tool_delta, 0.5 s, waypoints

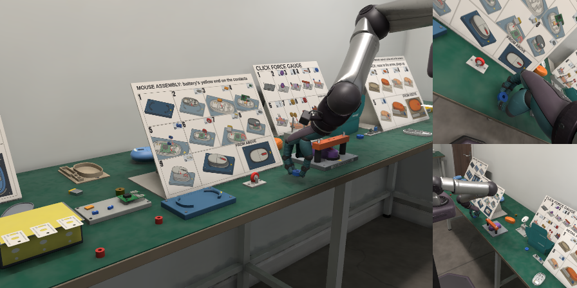R 218 353 1023, 0 100 0, -62 0 79, 18, tips 16 30 124, 23 62 125, 7 63 125, -10 40 62, -21 40 56. Base. Camera 1187, 0 27 96, 100 -1 0

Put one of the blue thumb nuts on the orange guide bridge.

R402534410500500500486t502519493i499491497m500490496r500501495l500501497 B500500500
